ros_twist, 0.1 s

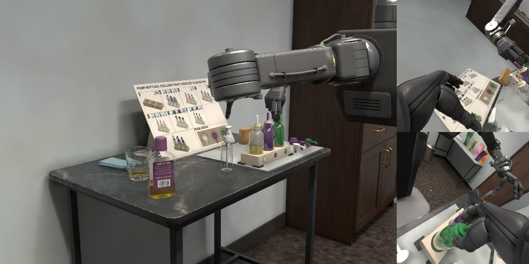R 440 -128 150, 0 -1 -100, -26 96 -1, 26, tips 12 20 104, 20 58 105, 5 59 105, -9 36 47, -19 35 43. L 476 136 220, 47 -43 -77, -57 51 -64, 80, tips 13 7 104, 18 -86 105, 3 -85 106, -11 -86 103, -24 -86 87. Base. Camera -310 1153 397, 65 -73 -20, -75 -66 -1

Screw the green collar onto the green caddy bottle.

right_twist: {linear: {x: 0.002, y: 0.012, z: -0.018}, angular: {x: 0.00, y: 0.00, z: 0.00}}
right_gripper: {position: 0.011}
right_thumb: {thumb_x: 0.000, thumb_y: 0.000, thumb_z: 0.000}
right_index: {index_x: 0.000, index_y: 0.000, index_z: 0.000}
right_middle: {middle_x: 0.000, middle_y: 0.000, middle_z: 0.000}
right_ring: {ring_x: 0.000, ring_y: 0.000, ring_z: 0.000}
right_little: {little_x: 0.000, little_y: 0.000, little_z: 0.000}
left_twist: {linear: {x: 0.000, y: 0.000, z: 0.000}, angular: {x: 0.00, y: 0.00, z: 0.00}}
left_gripper: {position: 0.080}
left_thumb: {thumb_x: 0.000, thumb_y: 0.000, thumb_z: 0.000}
left_index: {index_x: 0.000, index_y: 0.000, index_z: 0.000}
left_middle: {middle_x: 0.000, middle_y: 0.000, middle_z: 0.000}
left_ring: {ring_x: 0.000, ring_y: 0.000, ring_z: 0.000}
left_little: {little_x: 0.000, little_y: 0.000, little_z: 0.000}
cmd_vel: {linear: {x: 0.000, y: 0.000}, angular: {z: 0.00}}
